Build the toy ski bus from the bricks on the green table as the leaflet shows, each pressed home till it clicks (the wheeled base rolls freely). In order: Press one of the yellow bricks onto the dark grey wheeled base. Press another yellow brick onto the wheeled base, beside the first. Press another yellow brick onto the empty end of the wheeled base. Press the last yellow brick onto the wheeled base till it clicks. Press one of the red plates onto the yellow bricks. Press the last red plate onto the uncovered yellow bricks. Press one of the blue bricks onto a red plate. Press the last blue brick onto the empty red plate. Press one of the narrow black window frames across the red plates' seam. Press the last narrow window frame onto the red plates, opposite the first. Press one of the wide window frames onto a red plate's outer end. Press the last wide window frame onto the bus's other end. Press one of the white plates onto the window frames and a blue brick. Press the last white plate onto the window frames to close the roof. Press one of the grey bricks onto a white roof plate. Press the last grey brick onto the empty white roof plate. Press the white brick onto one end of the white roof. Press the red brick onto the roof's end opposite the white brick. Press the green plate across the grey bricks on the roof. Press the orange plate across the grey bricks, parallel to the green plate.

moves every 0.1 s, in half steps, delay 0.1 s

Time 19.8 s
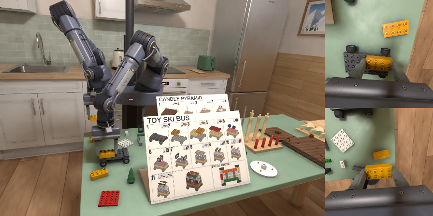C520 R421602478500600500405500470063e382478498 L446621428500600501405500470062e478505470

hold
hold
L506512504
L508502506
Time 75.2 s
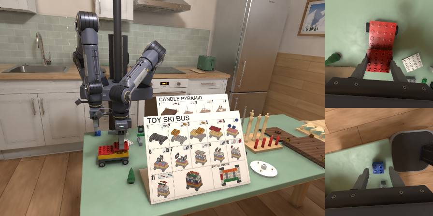C520 R416622490500600500481500598050e410486498 L460614435501600501475499597057e491516496

hold
hold
hold
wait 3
L498496502
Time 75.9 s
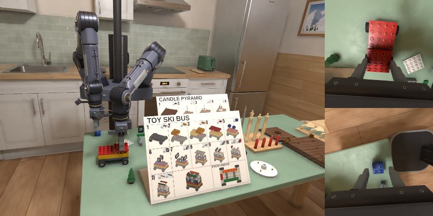C520 R416622490500600500481500598050e410486498 L460614435501600500475500597056e491516496

R498498502
hold
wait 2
L500500504502500502500
L502502506502500504500
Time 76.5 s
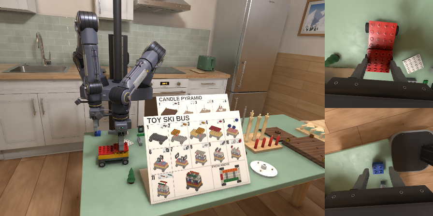C520 R416622490500600500481500598050e410485498 L460614435501600500475500597056e491516496

L502504504
L500504504
hold
L500502502
